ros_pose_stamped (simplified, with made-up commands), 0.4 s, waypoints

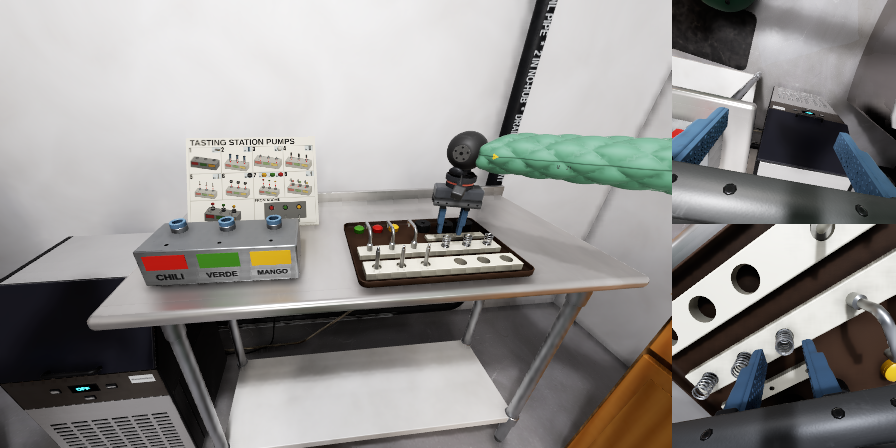R 737 -379 1004, 0 0 -100, 31 95 0, 38. L 485 514 1201, 0 0 -100, 0 100 0, 110. Base. Head -6 27. Camera 150 -9 1343, 88 -9 -46, -10 -99 0
right_pose: {position: {x: 0.7366, y: -0.3789, z: 1.0041}, orientation: {x: -0.159, y: -0.987, z: -0.001, w: 0.001}}
right_gripper: {position: 0.0377}
left_pose: {position: {x: 0.4849, y: 0.5142, z: 1.2009}, orientation: {x: 0.000, y: -1.000, z: 0.000, w: 0.000}}
left_gripper: {position: 0.1100}
base: {forward: 0.0000, left: 0.0000, turn_left: 0.000}
head: {pan: -0.105, tilt: 0.473}

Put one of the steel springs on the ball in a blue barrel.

right_pose: {position: {x: 0.7366, y: -0.3786, z: 0.9770}, orientation: {x: -0.159, y: -0.987, z: -0.001, w: 0.000}}
left_pose: {position: {x: 0.4848, y: 0.5144, z: 1.2008}, orientation: {x: 0.000, y: -1.000, z: 0.000, w: 0.000}}
base: {forward: -0.0001, left: 0.0002, turn_left: 0.000}
head: {pan: -0.102, tilt: 0.472}
